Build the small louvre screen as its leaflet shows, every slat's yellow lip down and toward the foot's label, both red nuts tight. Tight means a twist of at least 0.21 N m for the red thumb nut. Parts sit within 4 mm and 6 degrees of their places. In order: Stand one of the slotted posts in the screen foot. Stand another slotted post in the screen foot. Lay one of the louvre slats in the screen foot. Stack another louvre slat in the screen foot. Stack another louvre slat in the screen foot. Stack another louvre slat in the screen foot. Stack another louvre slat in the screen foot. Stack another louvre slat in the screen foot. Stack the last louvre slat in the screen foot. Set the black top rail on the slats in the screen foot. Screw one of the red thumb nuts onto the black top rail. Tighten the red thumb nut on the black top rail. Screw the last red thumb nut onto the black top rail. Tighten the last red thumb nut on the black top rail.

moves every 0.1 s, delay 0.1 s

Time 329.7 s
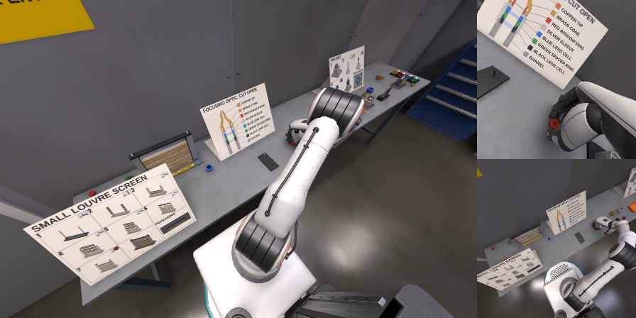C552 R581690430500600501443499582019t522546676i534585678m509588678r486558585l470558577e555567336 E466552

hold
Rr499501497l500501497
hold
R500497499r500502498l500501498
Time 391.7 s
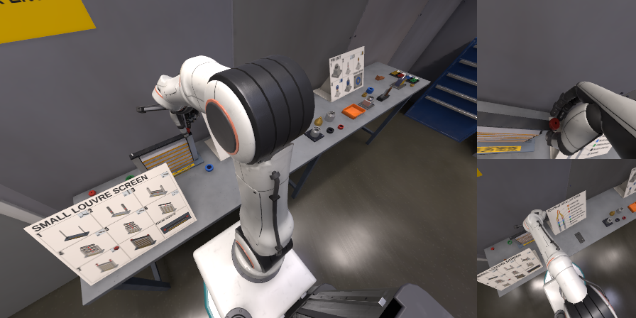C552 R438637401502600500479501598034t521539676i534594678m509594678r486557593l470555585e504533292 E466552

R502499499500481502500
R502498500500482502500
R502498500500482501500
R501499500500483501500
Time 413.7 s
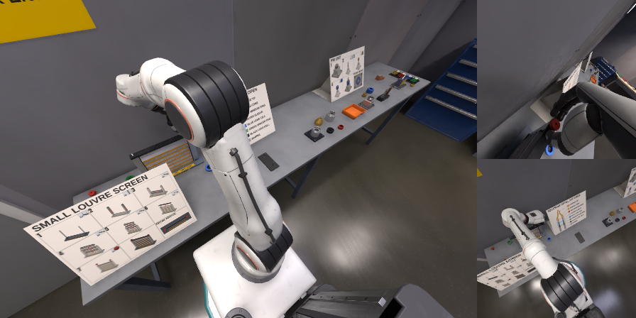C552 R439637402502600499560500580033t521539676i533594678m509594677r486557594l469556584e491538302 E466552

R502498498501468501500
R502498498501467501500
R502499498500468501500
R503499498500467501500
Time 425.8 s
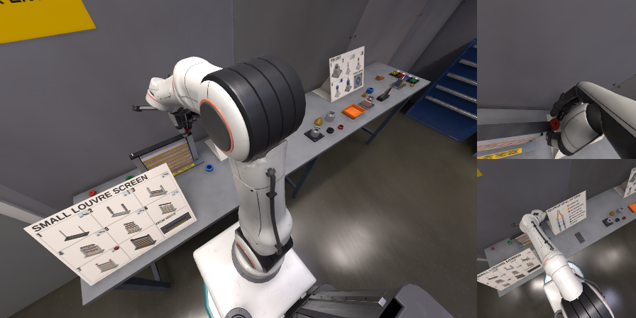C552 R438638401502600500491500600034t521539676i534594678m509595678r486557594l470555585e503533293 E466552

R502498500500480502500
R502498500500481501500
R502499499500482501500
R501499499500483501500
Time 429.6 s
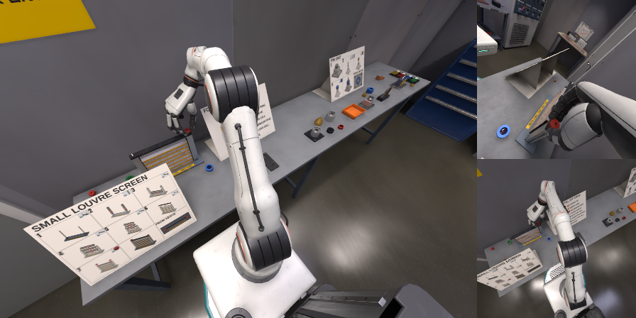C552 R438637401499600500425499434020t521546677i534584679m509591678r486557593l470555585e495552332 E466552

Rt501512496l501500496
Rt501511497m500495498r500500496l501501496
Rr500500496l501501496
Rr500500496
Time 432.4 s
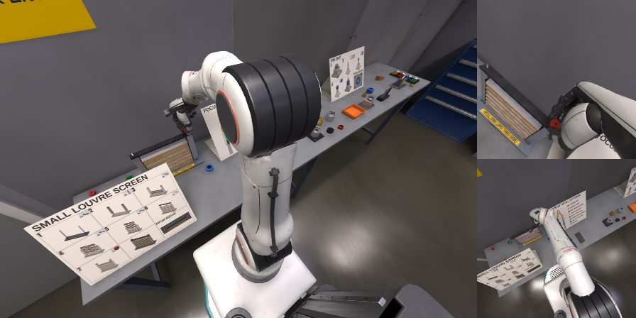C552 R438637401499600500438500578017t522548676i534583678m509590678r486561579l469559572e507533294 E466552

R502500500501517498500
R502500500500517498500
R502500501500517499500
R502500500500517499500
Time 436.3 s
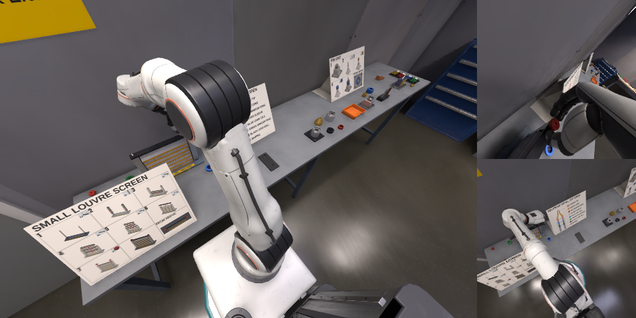C552 R439637401502600499559500581034t522539676i534594678m509594678r486558593l470555584e490538303 E466552

R502498497500468501500
R502498498501468501500
R502498499501468501500
R502498499500467501500
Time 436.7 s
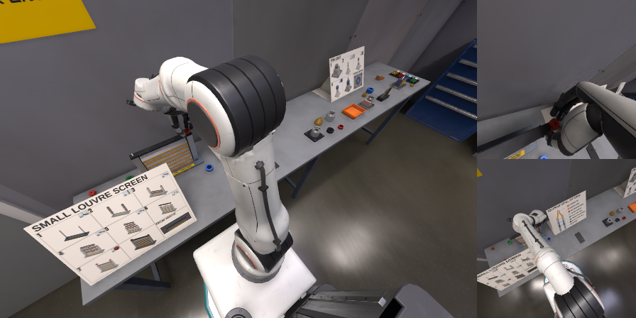C552 R438637401502600500514500599034t522539676i534594678m509594678r486557594l470555585e500534295 E466552

R503498498500468501500
R503498499501473502500
R502499499501478502500
R502499499500480501500
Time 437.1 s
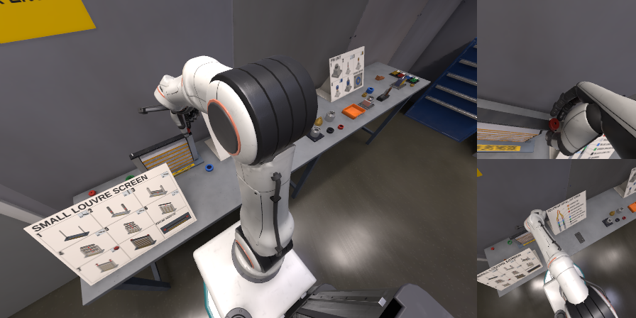C552 R438637401502600500472500596034t522539676i534594678m509594678r486557594l470555585e506533291 E466552

R502499500500481501500
R502499500500482501500
R501499500500483501500
R501499500500483501500
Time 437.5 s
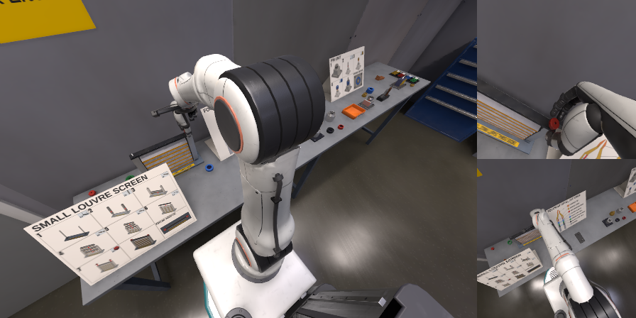C552 R439637401502600501446500584034t522539676i534594678m509594678r486557594l470555585e507533292 E466552

R501499500499482501500
R501499500499481501500
R501499500499481501500
R501499499499479501500
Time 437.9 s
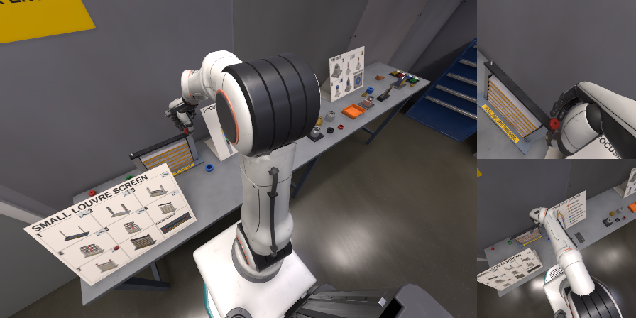C552 R439637401502600501424500565034t522539676i534594678m509594678r486557594l470555585e507534296 E466552

R502499500500475501500
R502499500500472501500
R502499500499470501500
R501500501498468501500
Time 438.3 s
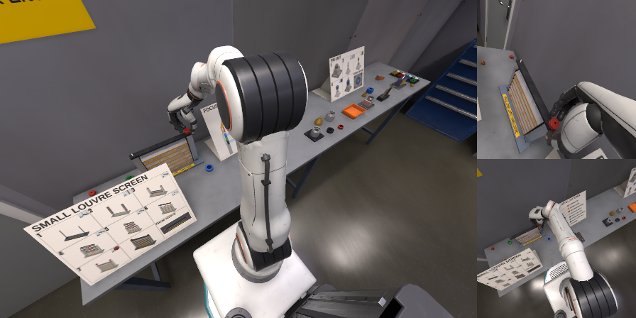C552 R439637401501600502406500534034t522539676i534594678m509594678r486557594l470555585e506535302 E466552

R501500501498468501500
R501500500498467500500
R502500500498467500500
R502500500498468500500
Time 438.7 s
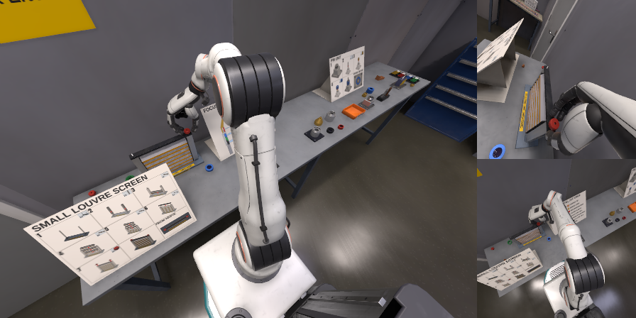C552 R439637401500600502402500478034t522539676i534594678m509594678r486557594l470555585e501542319 E466552

R501500500498471500500
R500499500499474500500
R500499499499479500500
R500499499498484499500
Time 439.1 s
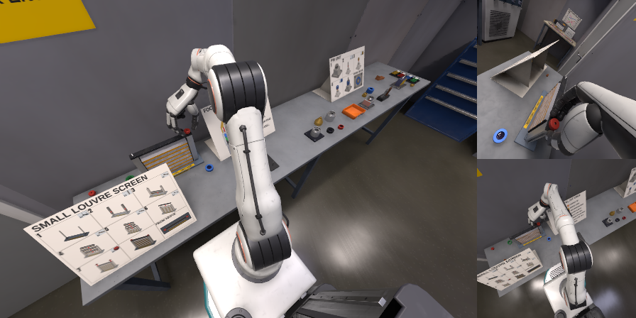C552 R439637401498600502416500445034t522539676i534594678m509594678r486557594l470555585e498548327 E466552

R500500499498489499500
R500500499499494499500
hold
hold
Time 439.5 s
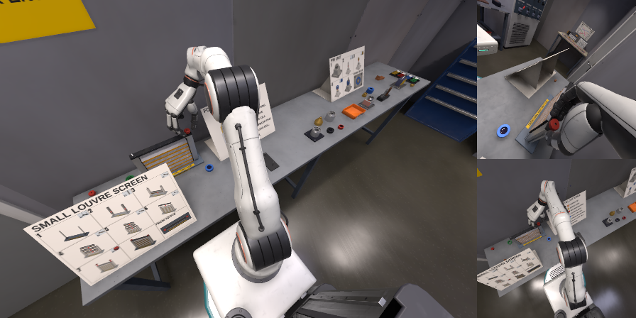C552 R439637401499600501425500434034t522539676i534594678m509594678r486557594l470555585e495552331 E466552

hold
Rt500502500i500497500m500497500
Rt500504500i500496500m500495500
Ri500496500
Rt500503500i500496500m500495500
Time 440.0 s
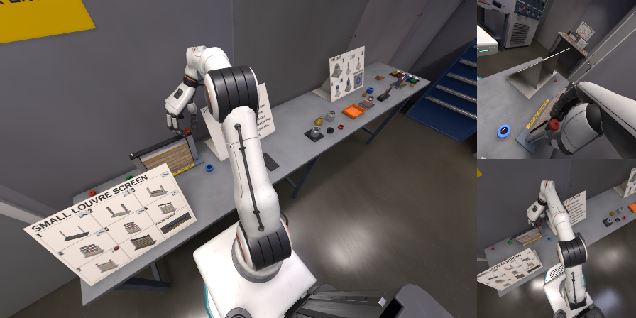C552 R438637401499600500425500434028t522542676i534591678m509591678r486557594l470555585e495552332 E466552

Rt500503500i500496500m500501500
Ri500495500m500501500
Rt499503500i500495500
Rt499503500i500495500
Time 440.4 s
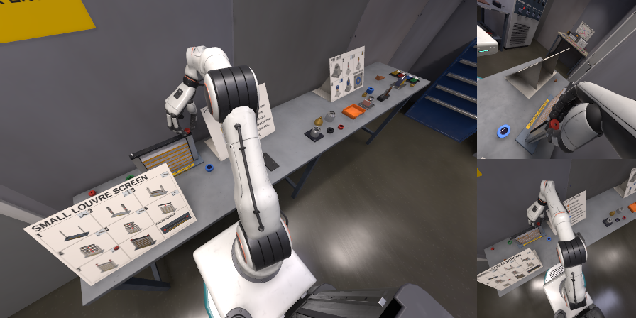C552 R438637401499600500425500434022t522545676i534586678m509591678r486557594l470555585e495552332 E466552

Ri499500500
Rt500502499i499498499m500498499r500500499
Rt501506498i499496498m500496498r500501497l501501497
Rt501511497i499493498m500494498r500500496l501501496
Rt501510497r500500496
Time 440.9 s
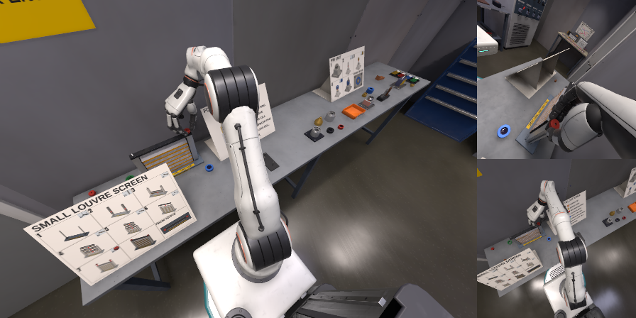C552 R438637401499600500425500434019t522547676i533584678m509590677r486557592l470556583e495552332 E466552

Rr500500496l501501496
Rr500500496
Rr500500496l500501497
Rr499501496l500501497
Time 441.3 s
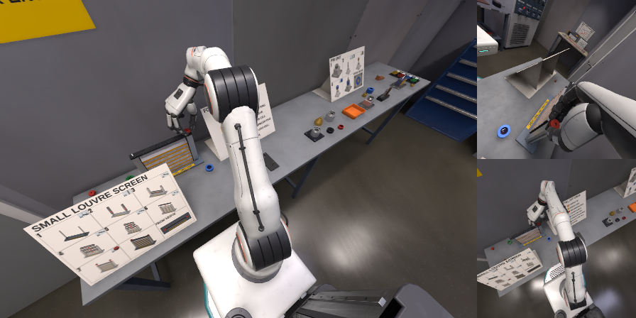C552 R438637401499600500425500434018t522548676i533584678m509590678r486557587l470557578e495552332 E466552

hold
Rr500501496l500501497
hold
R500499500500503500500r500501497l500501497
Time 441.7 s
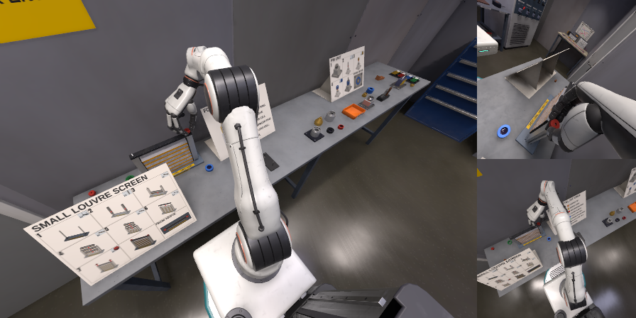C552 R438637401499600500425500434018t522548676i533584678m509590678r486558582l469559574e495552332 E466552

R501500499500507500500
R501500499501512500500r499502499
R500499499501517500500t501509498r499502499
R501499499500522501500r499502499
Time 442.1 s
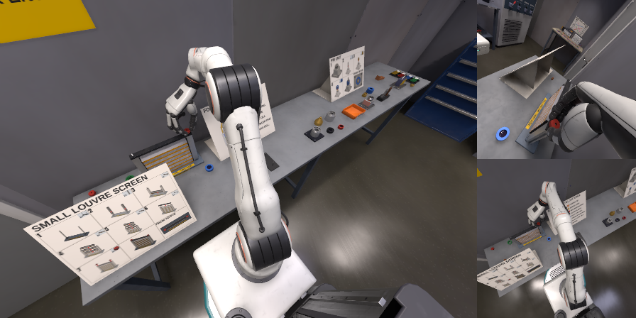C552 R438637401500600500418500442018t521548675i533583678m509590678r486559580l469559572e497550329 E466552

R501499499501526501500t502511497i499494498m499494498
R501499499501528500500t502513496m499493497
R501499499501529500500t502514496i499493497m499492497
R501499499502529501500
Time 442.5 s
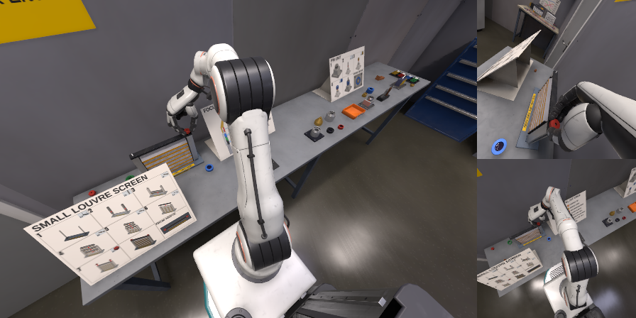C552 R438637401500600499403500477017t521548676i534583678m509590678r485561579l469559572e501543320 E466552

R501499499502529501500
R501499499502529500500t503514496
R501499500502529500500
R501499500501529500500
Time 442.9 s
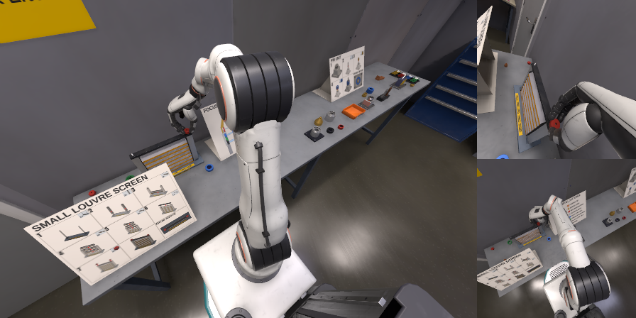C552 R438637401500600500402500522017t519548675i534582677m508590678r485561579l469559572e505537308 E466552

R501498500501528500500
R501498500502525499500
R501499500502523499500t506512496i498494498
R501499501501521499500t506508498i498495499m500493498r500501499
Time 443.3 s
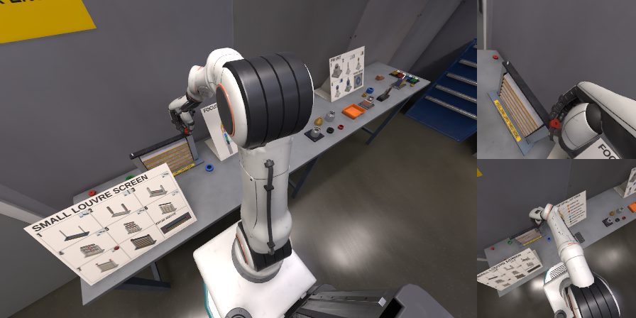C552 R439637401500600499420500560016t519549675i534582677m508591678r485561579l469559572e507534298 E466552

R502499501501519499500t507510497i498495499m500492497
R502499502501519499500t506512497i498494498m500491497
R502499502501518499500t504513496m500490496
R503499502501517499500t501512496m500489496
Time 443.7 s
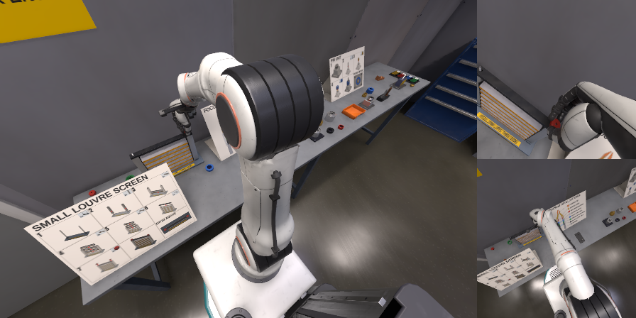C552 R438637401500600500442500582015t523550675i534580677m509591678r486561579l469559572e507533293 E466552

R503499503501518499500t502512497
R503499503501519499500
R504499502500520498500
R504500502500522498500t504514496i499497500
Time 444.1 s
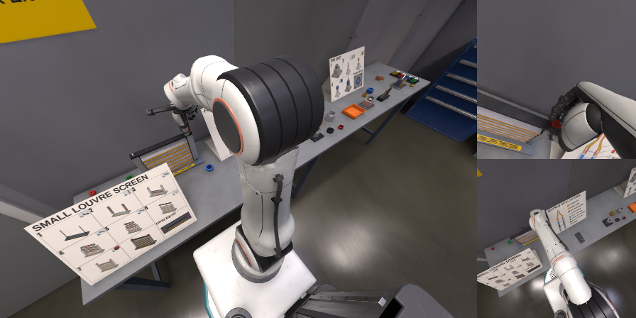C552 R438637401499600500469500595015t521549676i534579676m509591678r486561579l469559572e506533292 E466552

R503501502500524498500
R503501502500528498500
R504501502500530498500t501514496m499487496
R504501501500530498500
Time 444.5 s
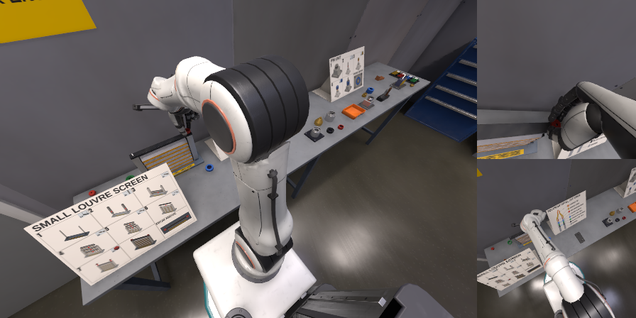C552 R437637401499600500507500600013t522549676i533576676m509591678r486561579l469559572e501534295 E466552

R505501501500530498500
R505501500499530498500t501514496m499486495
R505501500499530498500
R505501500499530498500
